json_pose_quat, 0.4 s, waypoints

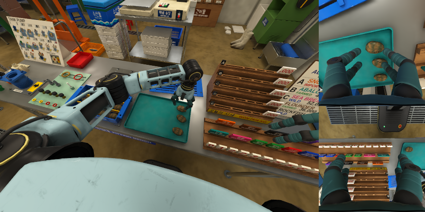R 283 -314 312, 0 0 -100, 0 100 0, 112, tips 19 -66 131, 19 66 131, -19 66 131, -19 -66 131. L 480 -20 75, -1 1 -100, -21 -98 0, 47, tips 19 32 131, 19 -32 131, -19 -32 131, -19 32 131. Base. Camera 126 16 572, 52 14 -84, 25 -97 0
{"right": {"position": [0.283, -0.314, 0.312], "rotation": [0.001, 0.000, -1.000, 0.001], "gripper": 0.112, "thumb": [0.019, -0.066, 0.131], "index": [0.019, 0.066, 0.131], "middle": [-0.019, 0.066, 0.131], "ring": [-0.019, -0.066, 0.131]}, "left": {"position": [0.480, -0.020, 0.075], "rotation": [0.003, -0.994, 0.106, 0.007], "gripper": 0.047, "thumb": [0.019, 0.032, 0.131], "index": [0.019, -0.032, 0.131], "middle": [-0.019, -0.032, 0.131], "ring": [-0.019, 0.032, 0.131]}, "base": [0.000, 0.000, 0.000]}

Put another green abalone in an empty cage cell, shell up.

{"right": {"rotation": [0.002, 0.000, -1.000, 0.000]}, "left": {"position": [0.483, -0.029, 0.019], "rotation": [-0.001, -0.994, 0.107, 0.001], "index": [0.019, -0.031, 0.131], "ring": [-0.019, 0.033, 0.131]}}
